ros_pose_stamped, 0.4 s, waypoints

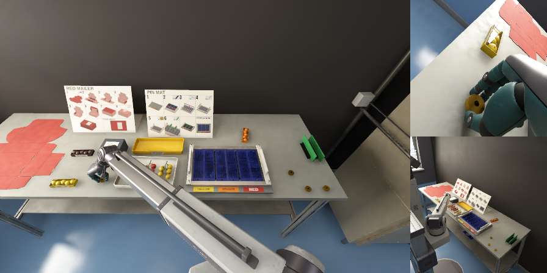R 500 727 14, 0 0 -100, -3 100 0, 21, tips 15 28 121, 23 64 123, 6 63 122, -8 29 73, -17 28 66. Base. Head 1 46. Camera 34 174 832, 70 2 -72, 3 -100 0
pose: {position: {x: 0.4997, y: 0.7268, z: 0.0142}, orientation: {x: 0.013, y: -1.000, z: 0.001, w: 0.000}}
gripper: {position: 0.0207}
thumb: {thumb_x: 0.0150, thumb_y: 0.0278, thumb_z: 0.1213}
index: {index_x: 0.0232, index_y: 0.0642, index_z: 0.1229}
middle: {middle_x: 0.0055, middle_y: 0.0629, middle_z: 0.1223}
ring: {ring_x: -0.0078, ring_y: 0.0293, ring_z: 0.0725}
little: {little_x: -0.0167, little_y: 0.0281, little_z: 0.0662}
base: {forward: 0.0000, left: 0.0000, turn_left: 0.000}
head: {pan: 0.025, tilt: 0.800}

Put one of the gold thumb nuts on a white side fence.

pose: {position: {x: 0.5002, y: 0.7274, z: 0.0679}, orientation: {x: 0.013, y: -1.000, z: 0.000, w: 0.000}}
gripper: {position: 0.0060}
thumb: {thumb_x: 0.0181, thumb_y: 0.0534, thumb_z: 0.1113}
index: {index_x: 0.0214, index_y: 0.0512, index_z: 0.1196}
middle: {middle_x: 0.0054, middle_y: 0.0514, middle_z: 0.1171}
ring: {ring_x: -0.0081, ring_y: 0.0290, ring_z: 0.0699}
little: {little_x: -0.0152, little_y: 0.0289, little_z: 0.0682}
base: {forward: 0.0000, left: 0.0001, turn_left: 0.000}
head: {pan: 0.027, tilt: 0.800}
